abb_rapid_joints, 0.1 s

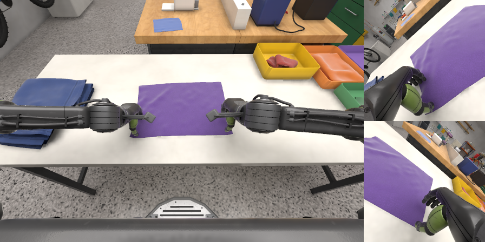R joints 74 54 -89 136 34 -84 85, 411 -160 53, 7 0 -100, 100 0 7, 50, tips 15 14 124, 21 79 126, 4 80 126, -13 80 121, -27 82 110. L joints 84 53 -106 131 35 -73 90, 420 169 15, 1 0 -100, -100 0 -1, 59, tips 15 -10 124, 21 -84 125, 4 -84 125, -13 -85 122, -28 -87 110. Torso joints 352. Base. Head 0 55. Camera 94 0 510, 57 0 -82, 0 -100 0
T_ROB_R: MoveAbsJ [73.6,53.5,-88.7,136.2,33.9,-84.4,85.5], vmax, fine, tool0;
T_ROB_R: g_MoveTo 50.2;
T_ROB_R: Set_thumb [15.0,14.2,124.3];
T_ROB_R: Set_index [21.1,79.2,125.5];
T_ROB_R: Set_middle [3.8,79.7,125.6];
T_ROB_R: Set_ring [-12.7,79.5,121.4];
T_ROB_R: Set_little [-27.4,82.0,109.6];
T_ROB_L: MoveAbsJ [84.2,53.0,-106.3,130.5,34.7,-73.0,90.3], vmax, fine, tool0;
T_ROB_L: g_MoveTo 58.9;
T_ROB_L: Set_thumb [14.6,-10.2,124.2];
T_ROB_L: Set_index [20.8,-84.0,125.4];
T_ROB_L: Set_middle [3.8,-84.1,124.9];
T_ROB_L: Set_ring [-12.8,-84.8,122.0];
T_ROB_L: Set_little [-28.0,-87.4,109.6];
Set_torso [352.2];
Set_base [0.0,0.0,0.0];
Set_head [-0.1,55.1];

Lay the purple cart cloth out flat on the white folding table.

T_ROB_R: MoveAbsJ [73.6,53.5,-88.7,136.1,33.9,-84.4,85.5], vmax, fine, tool0;
T_ROB_R: g_MoveTo 49.9;
T_ROB_R: Set_thumb [15.1,14.1,124.3];
T_ROB_R: Set_index [21.1,78.9,125.5];
T_ROB_R: Set_middle [3.9,79.8,125.5];
T_ROB_R: Set_ring [-12.7,79.7,121.4];
T_ROB_R: Set_little [-27.4,82.2,109.6];
T_ROB_L: MoveAbsJ [83.8,53.1,-106.5,130.9,34.3,-73.3,90.6], vmax, fine, tool0;
T_ROB_L: g_MoveTo 66.5;
T_ROB_L: Set_thumb [15.1,-5.1,124.2];
T_ROB_L: Set_index [20.8,-86.8,125.4];
T_ROB_L: Set_middle [3.8,-89.2,124.9];
T_ROB_L: Set_ring [-12.8,-88.2,122.0];
T_ROB_L: Set_little [-27.4,-89.9,109.1];
Set_base [0.0,-0.1,0.0];
